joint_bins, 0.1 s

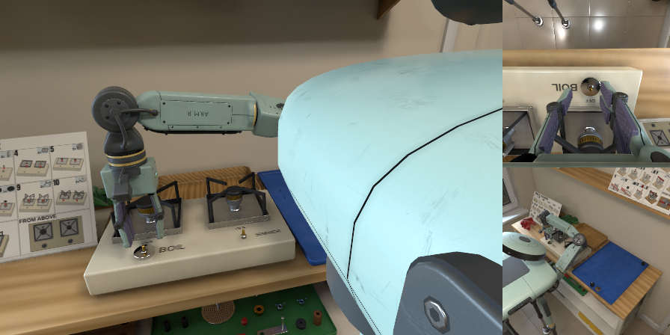R joints 0 115 -76 99 -63 98 -78, 490 388 120, 0 0 -100, -5 100 0, 47. Torso joints 582. Base. Camera 6 233 443, 91 -13 -39, -15 -99 -4

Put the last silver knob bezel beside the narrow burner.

140 127 135 139 131 129 128 100 128 128 128 128
